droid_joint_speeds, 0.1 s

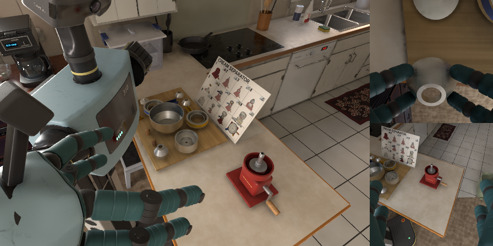R joints 24 86 40 107 -39 96 -107, 307 -298 661, 40 75 -53, 89 -45 4, 112, tips 19 -66 131, 19 66 131, -19 66 131, -19 -66 131. L joints -47 -7 90 94 47 -88 38, -162 534 58, 1 0 -100, 64 -77 0, 35, tips 19 26 111, 19 -26 112, -19 -26 112, -19 26 112. Torso joints 899. Base. Camera 385 -415 864, -15 71 -69, 98 21 0

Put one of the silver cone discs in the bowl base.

[0.00, 0.00, 0.00, 0.00, 0.00, 0.00, 0.00, 0.00, 0.000, 0.000, 0.000, 0.000, 0.000, 0.000, 0.000, 0.000, 0.000, 0.000, 0.000, 0.000, -0.04, 0.16, 0.01, 0.27, 0.05, -0.31, 0.03, 0.82, 0.000, 0.000, 0.000, 0.000, 0.010, -0.005, 0.000, 0.000, 0.000, 0.000, -0.015, -0.015, 0.000, 0.000, 0.000, 0.00]
